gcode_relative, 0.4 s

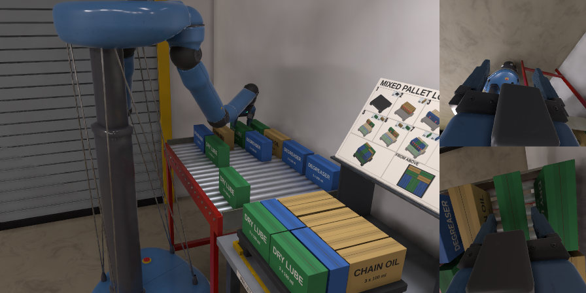R 643 13 110, 19 43 -88, 91 -41 -1, 76. L 252 658 56, 0 0 -100, 94 -34 0, 94. Base. Camera -809 -1290 687, 66 67 -34, 71 -70 1

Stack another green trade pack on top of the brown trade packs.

T1 G91 G1 X0.5 Y0.2 Z-14.1
